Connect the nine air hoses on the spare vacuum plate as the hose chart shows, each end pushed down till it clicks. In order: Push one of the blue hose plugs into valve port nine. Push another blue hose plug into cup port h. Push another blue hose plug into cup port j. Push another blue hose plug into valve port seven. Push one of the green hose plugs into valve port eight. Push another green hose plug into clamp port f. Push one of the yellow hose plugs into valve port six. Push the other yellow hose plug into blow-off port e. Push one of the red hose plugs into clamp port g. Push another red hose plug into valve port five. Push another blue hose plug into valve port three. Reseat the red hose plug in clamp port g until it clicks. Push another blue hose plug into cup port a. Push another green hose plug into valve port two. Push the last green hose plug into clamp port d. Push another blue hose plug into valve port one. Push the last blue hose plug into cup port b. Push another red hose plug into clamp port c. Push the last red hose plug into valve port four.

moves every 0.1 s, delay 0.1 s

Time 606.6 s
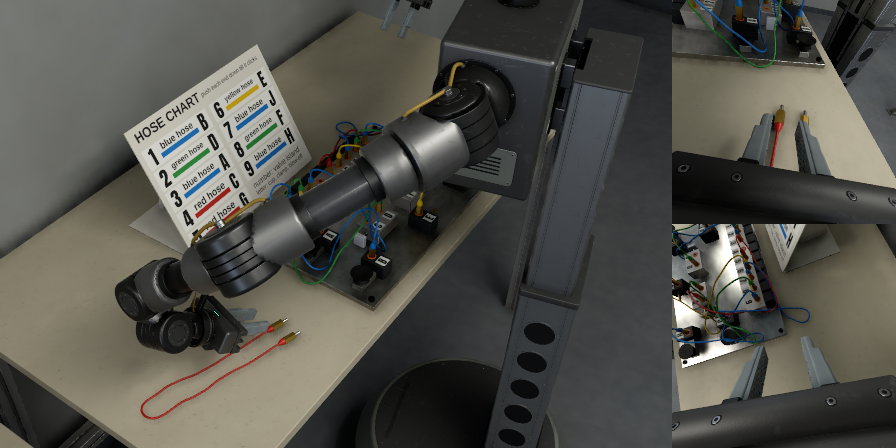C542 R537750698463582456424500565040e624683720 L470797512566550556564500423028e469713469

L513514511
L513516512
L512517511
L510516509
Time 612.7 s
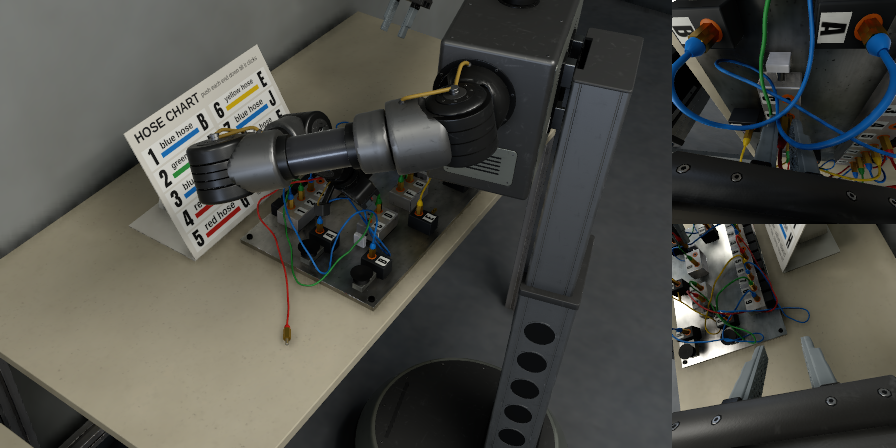C542 R537750698463582456424500565040e624683720 L521787583538586533435500576013e459708514

hold
hold
L499501502
L499503504
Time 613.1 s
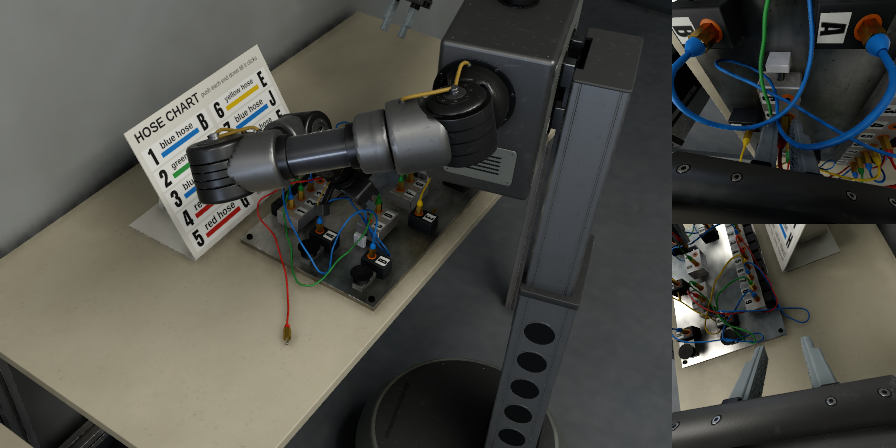C542 R537750698463582456424500565040e624683720 L521787583538586533435500576013e459708514

L499505506
L499506507
L499507505
L500508502
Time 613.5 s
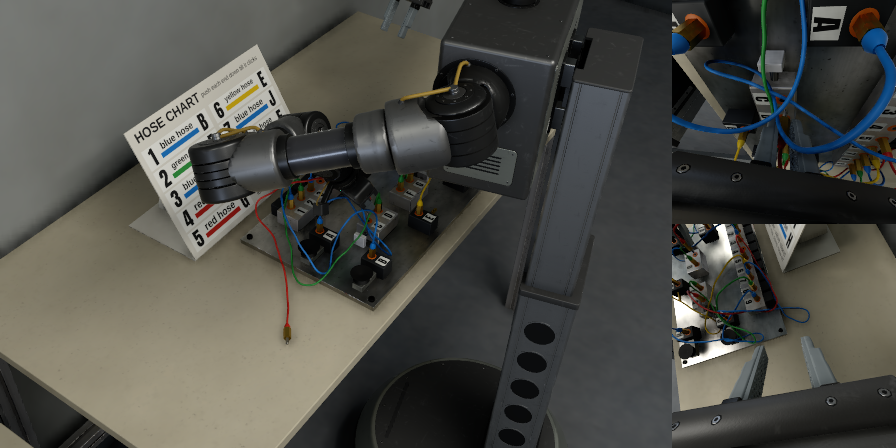C542 R537750698463582456424500565040e624683720 L521789586538587532435500576013e459709515

L501507497
L501504494
L501502492
L502501492
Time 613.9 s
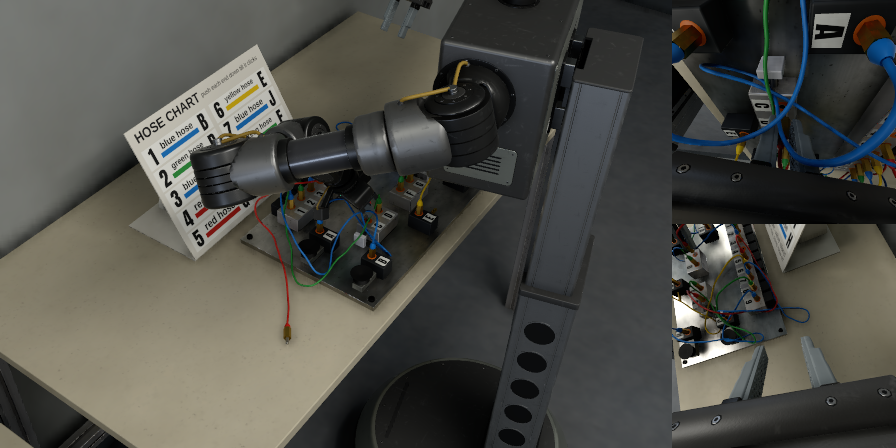C542 R537750698463582456424500565040e624683720 L521791584538586533435500576013e460712515

L501500495
L500500499
hold
hold
